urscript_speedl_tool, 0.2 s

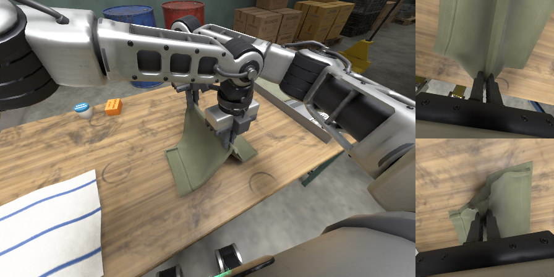R -50 323 439, 0 100 0, 86 0 51, 8. L 53 321 268, 0 100 0, 86 0 50, 7. Base. Head -17 49. Camera 466, 0 75 66, 100 0 0

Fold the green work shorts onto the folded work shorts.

speedl(in_tool([-0.004, -0.005, -0.076, 0.00, 0.00, 0.00]), a=5) # right
rq_move(239) # right
speedl(in_tool([-0.001, -0.005, -0.084, 0.00, 0.00, 0.00]), a=5) # left
rq_move(239) # left
set_base([0.000, 0.000, 0.00])
set_head([0.00, 0.00])
